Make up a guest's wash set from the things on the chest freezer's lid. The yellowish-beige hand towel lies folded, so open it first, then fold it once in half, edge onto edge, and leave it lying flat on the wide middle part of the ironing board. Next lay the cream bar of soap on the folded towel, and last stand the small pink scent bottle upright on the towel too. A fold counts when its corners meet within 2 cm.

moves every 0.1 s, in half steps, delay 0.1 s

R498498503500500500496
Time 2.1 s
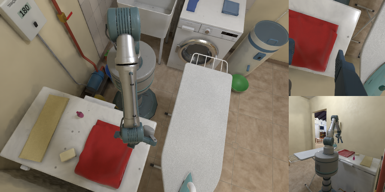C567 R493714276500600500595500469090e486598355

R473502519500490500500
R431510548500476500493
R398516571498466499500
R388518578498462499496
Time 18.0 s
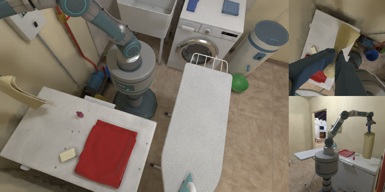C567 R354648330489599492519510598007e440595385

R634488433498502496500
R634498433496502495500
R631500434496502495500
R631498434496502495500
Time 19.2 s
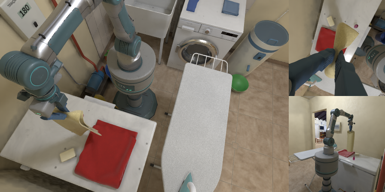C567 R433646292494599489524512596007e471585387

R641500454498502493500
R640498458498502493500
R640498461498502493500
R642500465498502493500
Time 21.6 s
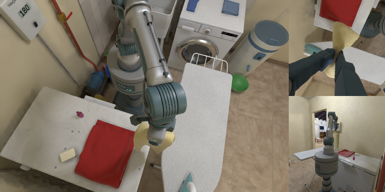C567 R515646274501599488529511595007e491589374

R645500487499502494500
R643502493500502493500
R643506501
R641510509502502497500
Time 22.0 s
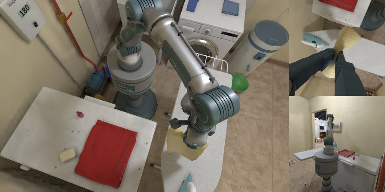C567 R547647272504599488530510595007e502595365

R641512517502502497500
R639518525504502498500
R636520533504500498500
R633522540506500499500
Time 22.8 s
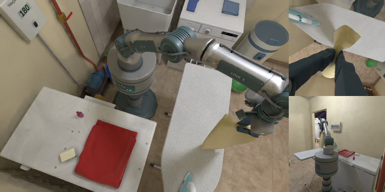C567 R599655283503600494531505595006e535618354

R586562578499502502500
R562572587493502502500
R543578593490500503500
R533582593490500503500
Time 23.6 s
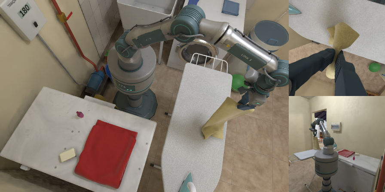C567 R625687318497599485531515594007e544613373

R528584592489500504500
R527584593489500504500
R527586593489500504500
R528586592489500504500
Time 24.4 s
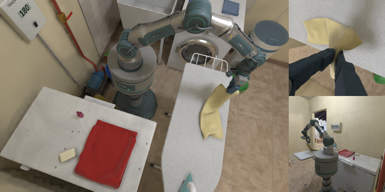C567 R636721352491595471530531590007e558619391

R528586592490500503500
R529586590489500504500
R527584586489500504500
R523572578489500504500
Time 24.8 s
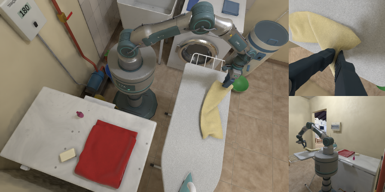C567 R642739370488593464529538588007e568630402

R519560567490500503500
R518552562492498501500
R516548558492498501500
R518548559490500503500
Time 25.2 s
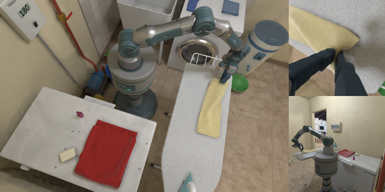C567 R647754386486589457528545585007e575643411

R516544555492500504500
R511530536
hold
hold
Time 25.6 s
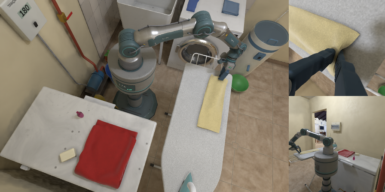C567 R650761395484587453527550582007e579656419

R497496498498500499500
hold
R497498500
R496496499500500500500
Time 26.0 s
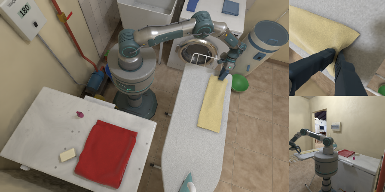C567 R650762395485587452527550582007e579656419

hold
hold
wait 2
R498496499500500500518
hold
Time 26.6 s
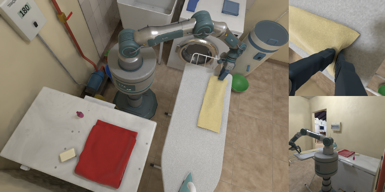C567 R650761395485587452527550582007e579655419

hold
hold
hold
hold
R500490503500502500503
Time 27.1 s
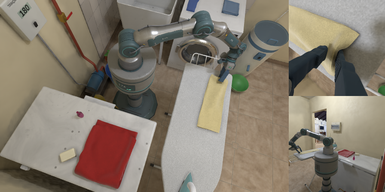C567 R650761395485587452527550582025e579656419

R511462518506508499500
R527438531512520494510
R546442522524540485500
R556470502533558480509
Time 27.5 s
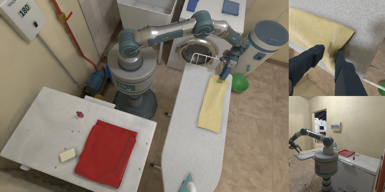C567 R652757398483588455530548582032e579655419

R561488486538568473500
R562494484536568469510
R561490486532568464500
R554492488527562465500
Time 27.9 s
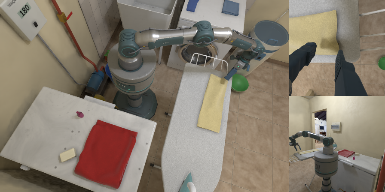C567 R665751399486598485571520568057e582664409

R534492491515540476500
R511498496506516489500
hold
hold
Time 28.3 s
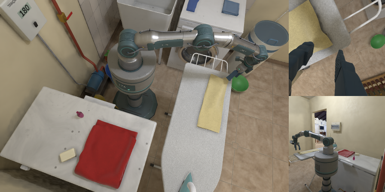C567 R673750397499600500589501546057e581662404

hold
hold
hold
R494496498
hold
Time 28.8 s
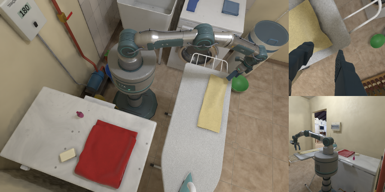C567 R673750397500600500589500546057e581661404

hold
hold
R484520501506500489486
R474540501510498480482
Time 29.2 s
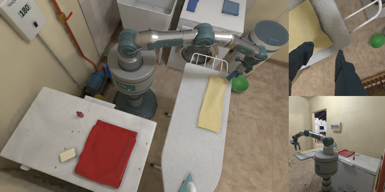C567 R673750397500600500589500546057e581661403

R470544500510498480500
R481538498507498488500
R490536500
R494532501501500498500
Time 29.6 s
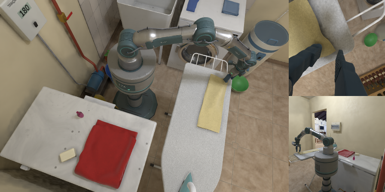C567 R669758397511599506588487547039e577650401

R497518500
R497508500
hold
hold
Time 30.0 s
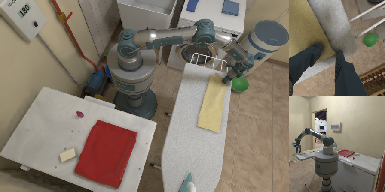C567 R668762397511599506588487546038e578653401

R490506497502500494490
R480506493507500488479
R473506489513500477500
R472508487515500471477
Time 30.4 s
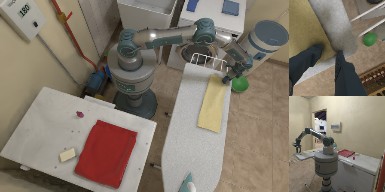C567 R668762397513599507587485546036e577650400

R471506485512500474500
R471504485508500483500
R478502489
hold
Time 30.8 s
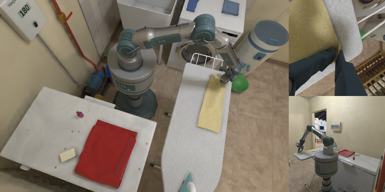C567 R663764394528595515583468545006e572640395

R493502500
R494502501500500500494
hold
hold
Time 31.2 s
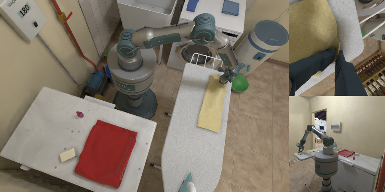C567 R661764393530594516583466544006e572639395

R497500500
R496496499499500502500
R488478496493500512500
R479454494489500524500
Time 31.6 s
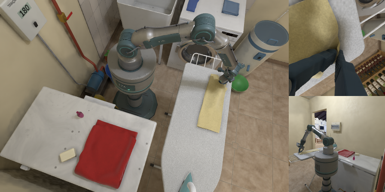C567 R661764393530594516583466544004e572639395

R474438491485500529500
R472436487484500531500
R471438485483500532500
R474440485484500531500
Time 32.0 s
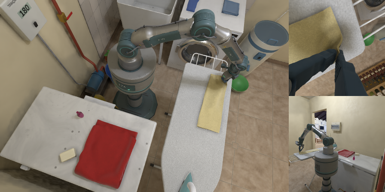C567 R656754391514599508587484546004e570636397

R482458491490500520500
R491480496496500509500
R496494499
hold
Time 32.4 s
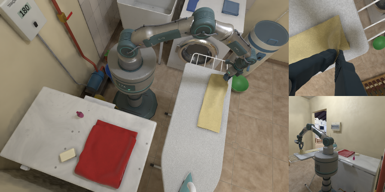C567 R653746389500600500588500547004e570635399

hold
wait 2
R500496503
hold
R499498502
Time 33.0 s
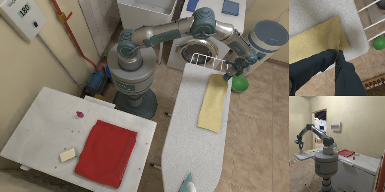C567 R653746389500600500588500547004e571636399

hold
hold
hold
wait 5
R479490517500522500500
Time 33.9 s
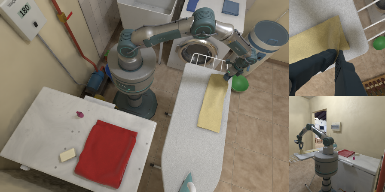C567 R653746389500600500588500547004e571636399

R463484532500544500500
R452478544497554500500
R450480542499554502500
R450482542502556501500
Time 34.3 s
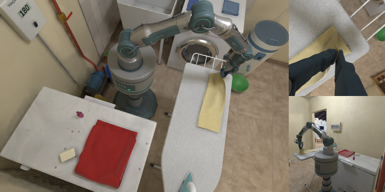C567 R646744395500600499598500521003e567629402

R450482540502556501500
R444484538500556500500
R439488537499556502500
R435494533500556500500
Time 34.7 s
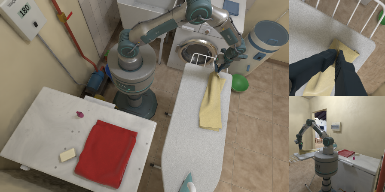C567 R636741403501600500598499482003e561620406

R431500531502556501500
R427508530502556501500
R427518530499556502500
R427530530499556502500
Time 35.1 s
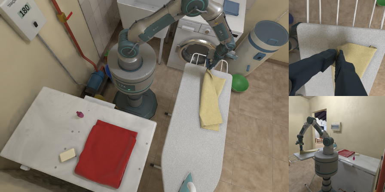C567 R622742409500600500584500446003e554613409

R430542530500556500500
R435552526500550500500
R442558524500544500500
R453560519502534501500
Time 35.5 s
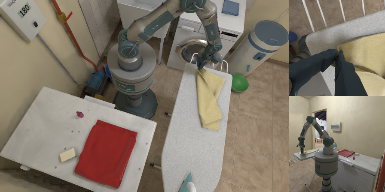C567 R611750414500600500562499422003e552611412

R464556515502526501500
R480534507500516500500
R490512503
hold
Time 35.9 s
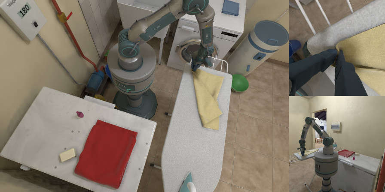C567 R603761417500600500545500411003e556615414

hold
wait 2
R498498499500500500540
R497498500500500500540
R497498500500500500540
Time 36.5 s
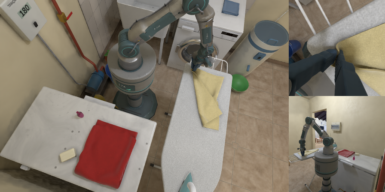C567 R603761417500600500546500411006e556615415

R497498500500500500533
hold
hold
R502478494
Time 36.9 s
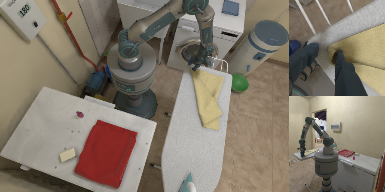C567 R603761417500600500546500411045e556615415

R508438483
R520414457
R535424421
R550448392502498501500
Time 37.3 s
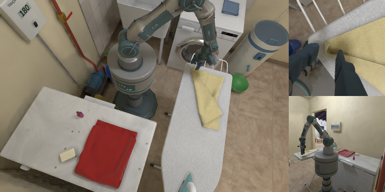C567 R605752414500600500546500411045e551609412

R558464378502494501500
R555474378500488500503
R550484385498480499503
R545494391498474499504
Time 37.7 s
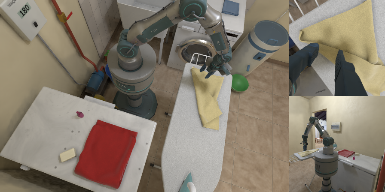C567 R618743388500600501551501414047e552611400

R544506393498468499500
R544512393498464499500
R545514391498464499500
R545514391498464499504
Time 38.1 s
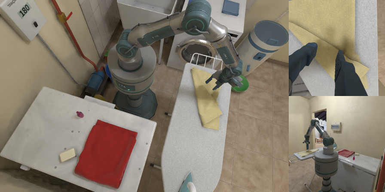C567 R628744367499600501569501428049e557619389

R544514393498462499500
R544514393498462499500
R545514394498462499500
R545514394500464497503
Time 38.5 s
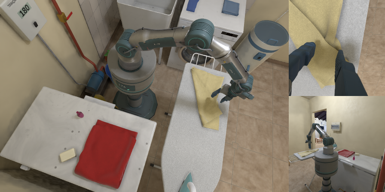C567 R637747345499600501585502448053e562632377

R544514395500464497500
R535512414497470498500
R519506455497482498500
R506500489
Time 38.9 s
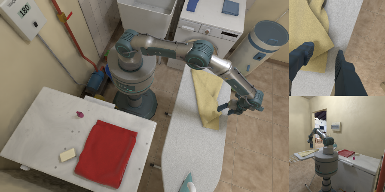C567 R646751325499600501595501469056e567650366

hold
hold
hold
hold
hold
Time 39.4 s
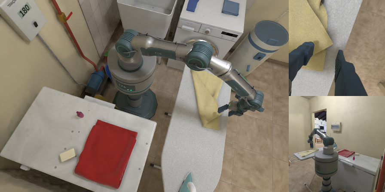C567 R646751325500600500595500469056e567652366

R498496506
hold
R499498504
hold
hold
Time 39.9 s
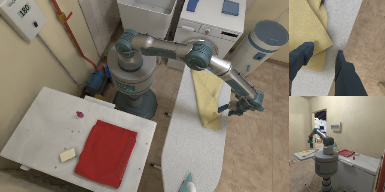C567 R646751325500600500595500469056e567651366

R489520514497498490490
R482542524495498484488
R481548525494498485500
R489536514496498492500
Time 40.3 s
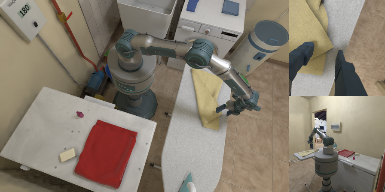C567 R645754326504600499595496470056e566647367

R495530506
R498526503
R499516502
hold
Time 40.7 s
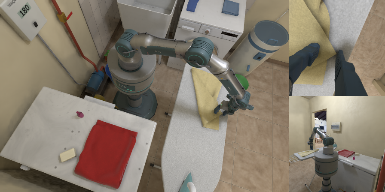C567 R644763329509600497595491471044e566647367

R498502503
hold
hold
hold
R488500506499500494488
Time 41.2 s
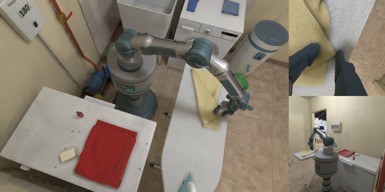C567 R644763329508600497595491471044e567648367

R476500509497500490475
R468500513495500481500
R468500513491500473475
R468498513490500470500
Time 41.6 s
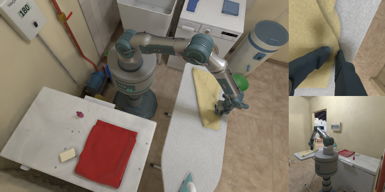C567 R640764330515599496595485472019e564642367

R466496512491502473500
R474496508493502482500
hold
hold
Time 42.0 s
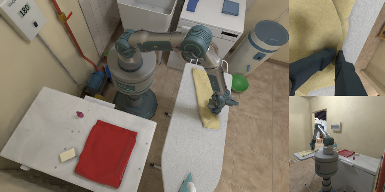C567 R634764331532594490590466472008e558632368

R499500502502500501492
R498498503
R498498503500500500500
hold
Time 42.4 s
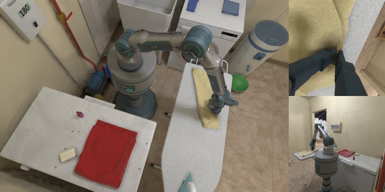C567 R634764331532594490590466472004e558631368

R498494503500500503500
R492478507503498512500
R486462509507498523500
R481450508510500530500
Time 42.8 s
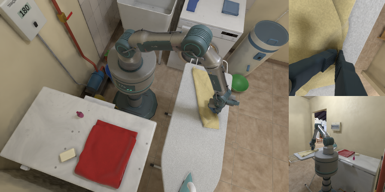C567 R633761332528596492592471473003e558631369

R478450506510500533500
R480450507510500533500
R481452508510500530500
R487468508507500520500
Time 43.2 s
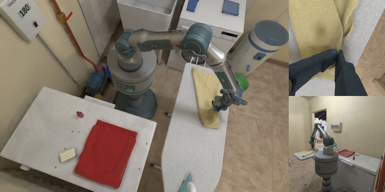C567 R629752333506600498596493471003e558630370

R493486502503500510500
R496498502
hold
hold
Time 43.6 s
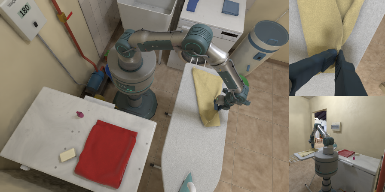C567 R628749333500600500596500471003e559631370

hold
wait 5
R475462493500514500500
R448432486500530500500
R425426480500540500500
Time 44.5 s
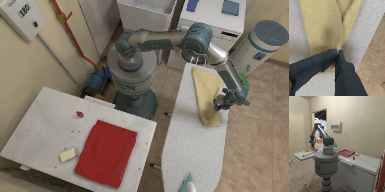C567 R626746332500600500594500465003e558629370

R419456484500540500500
R446480489500526503500
hold
hold
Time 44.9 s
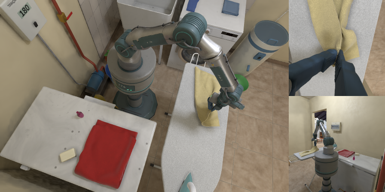C567 R613737329501600500584500446002e547618369

hold
hold
hold
hold
